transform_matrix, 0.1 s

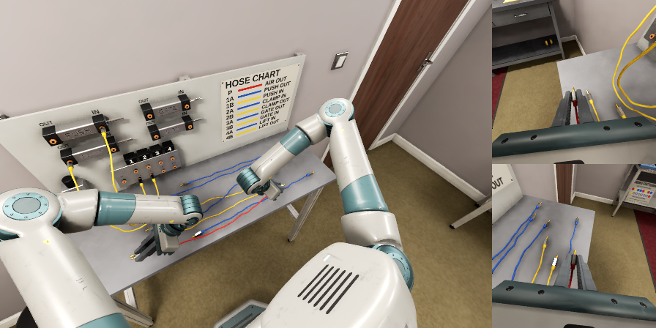R 488 -331 87, 9 -70 -71, -99 -12 -1, 14. L 486 245 97, 12 70 -70, 99 -15 2, 14. Base. Camera 111 124 868, 54 -38 -75, -52 -85 6
right matrix: 0.076 -0.993 0.087 0.488 -0.703 -0.116 -0.701 -0.331 0.707 -0.008 -0.708 0.087; gripper: 0.014
left matrix: 0.097 0.988 0.120 0.486 0.698 -0.153 0.699 0.245 0.709 0.016 -0.705 0.097; gripper: 0.014
base: 0.000 0.000 0.000

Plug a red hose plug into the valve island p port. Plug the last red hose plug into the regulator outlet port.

right matrix: 0.095 -0.990 0.105 0.492 -0.702 -0.142 -0.698 -0.323 0.706 -0.007 -0.708 0.091; gripper: 0.000
left matrix: 0.115 0.984 0.138 0.491 0.701 -0.179 0.690 0.249 0.704 0.017 -0.710 0.104; gripper: 0.000
